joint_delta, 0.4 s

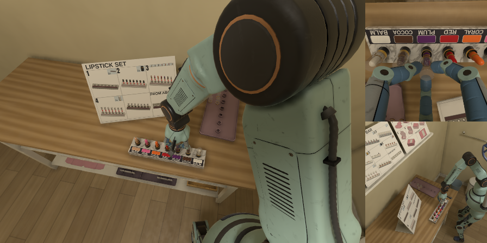R joints -30 27 121 -7 26 -9, 361 210 107, 3 1 -100, 70 71 2, 15, tips 0 -15 146, 14 8 145, -14 8 146. Torso joints 305. Base. Head -3 56. Camera 41 207 746, 56 -3 -83, -5 -100 0

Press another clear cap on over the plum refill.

R500513500496487504485t500513494i483490490m517490490 B500500500
